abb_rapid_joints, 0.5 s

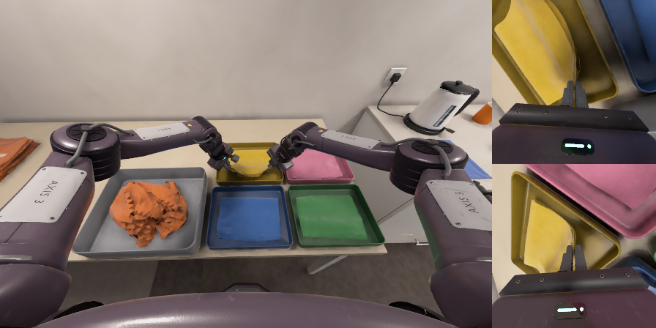R joints 79 27 -105 65 -44 -1 2, 646 -116 59, 30 25 -92, -74 -55 -39, 4. L joints 84 18 -114 60 -46 5 13, 644 85 63, 24 -21 -95, -78 54 -31, 4. Torso joints 788. Base. Head 0 50. Camera 135 0 694, 64 0 -77, 0 -100 0
T_ROB_R: MoveAbsJ [78.9,26.8,-104.7,65.5,-44.4,-1.2,2.5], vmax, fine, tool0;
T_ROB_R: g_MoveTo 3.8;
T_ROB_L: MoveAbsJ [84.3,17.6,-113.7,60.4,-46.4,5.4,12.9], vmax, fine, tool0;
T_ROB_L: g_MoveTo 3.6;
Set_torso [787.9];
Set_base [0.0,0.0,0.0];
Set_head [0.1,50.1];

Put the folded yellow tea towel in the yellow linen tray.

T_ROB_R: MoveAbsJ [76.9,28.1,-105.6,66.3,-41.1,-0.2,-1.2], vmax, fine, tool0;
T_ROB_R: g_MoveTo 2.6;
T_ROB_L: MoveAbsJ [82.9,8.7,-117.6,46.8,-52.5,15.9,7.1], vmax, fine, tool0;
T_ROB_L: g_MoveTo 2.5;
Set_base [0.0,0.1,0.0];
